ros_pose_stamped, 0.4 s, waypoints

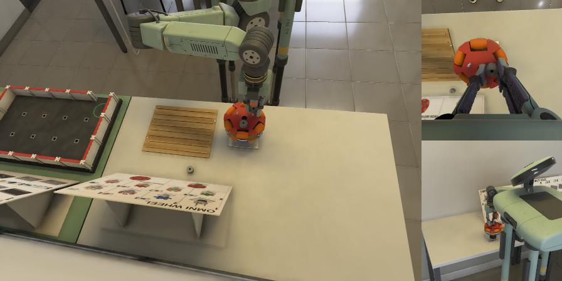R 534 46 153, 0 0 -100, 4 100 0, 22. Base. Camera 1018 71 838, -45 -18 -88, -17 98 -12
pose: {position: {x: 0.5343, y: 0.0458, z: 0.1526}, orientation: {x: -0.018, y: -1.000, z: 0.000, w: 0.001}}
gripper: {position: 0.0224}
base: {forward: 0.0000, left: 0.0000, turn_left: 0.000}

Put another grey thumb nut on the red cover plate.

pose: {position: {x: 0.5328, y: 0.0452, z: 0.1496}, orientation: {x: -0.019, y: -1.000, z: 0.000, w: 0.001}}
gripper: {position: 0.0000}
base: {forward: -0.0002, left: -0.0001, turn_left: 0.000}
